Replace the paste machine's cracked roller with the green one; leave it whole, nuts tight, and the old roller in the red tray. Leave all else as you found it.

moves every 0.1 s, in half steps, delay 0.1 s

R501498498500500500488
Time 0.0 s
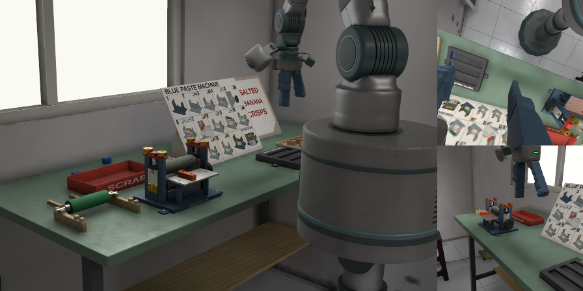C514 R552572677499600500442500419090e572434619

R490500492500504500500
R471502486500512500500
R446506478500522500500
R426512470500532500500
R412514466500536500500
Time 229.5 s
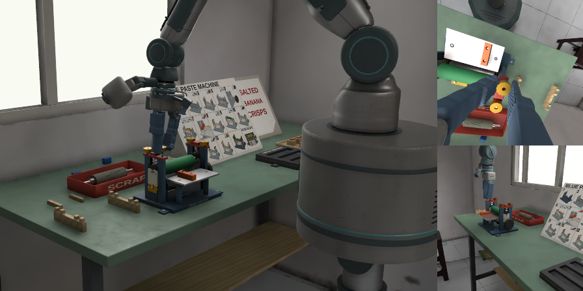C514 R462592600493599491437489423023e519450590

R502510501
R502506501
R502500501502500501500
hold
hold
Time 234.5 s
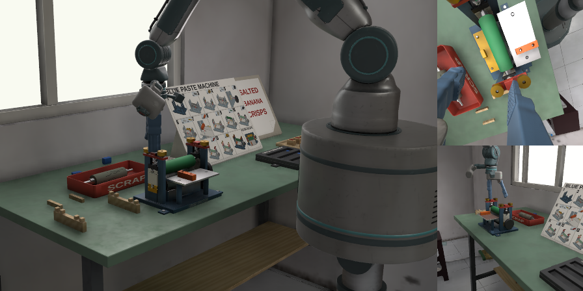C514 R459592607500600499521499402078e516453591

R539498505500516500500
R544498496500532500500
R543498485501540498500
R538500475501542498500
R525498469500540500500
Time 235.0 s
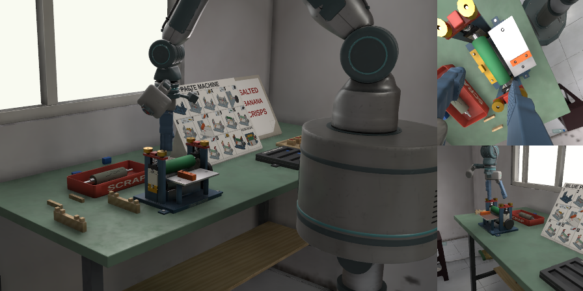C514 R467592608500600500502500400078e519449591

R515498461498540499500
R498498455498540499500
R484498461500540500467
R470498477499540502500
R465498492499540502500
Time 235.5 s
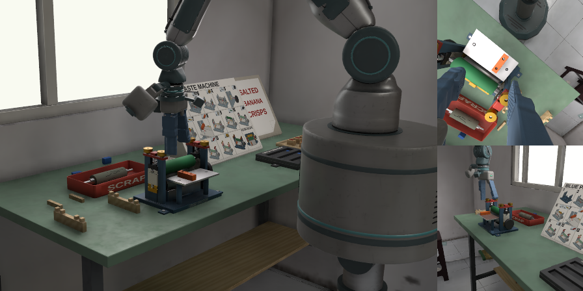C514 R470592599501600500465501406078e519448586

R463498509499542502500
R466498518499540502500
R468498527499524502500
R469502528
R489504501
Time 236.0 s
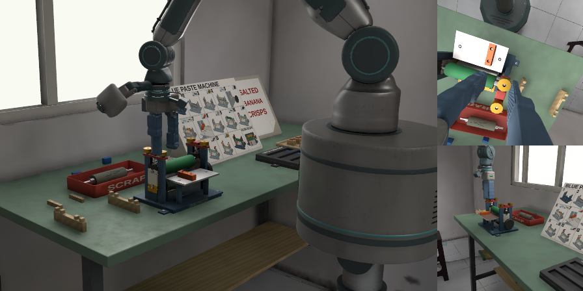C514 R461592601500600499437500422045e516452587

R512504472502500501500
R518500466
hold
hold
hold
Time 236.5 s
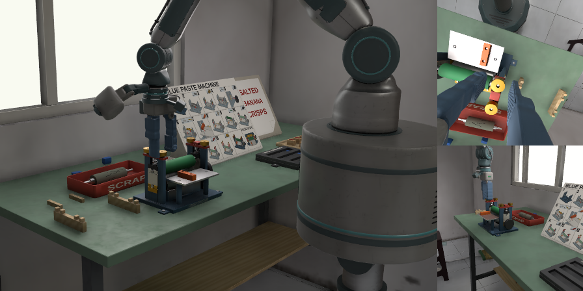C514 R461593598500600500437500423045e515452585

hold
hold
hold
hold
R530498493
R549498491
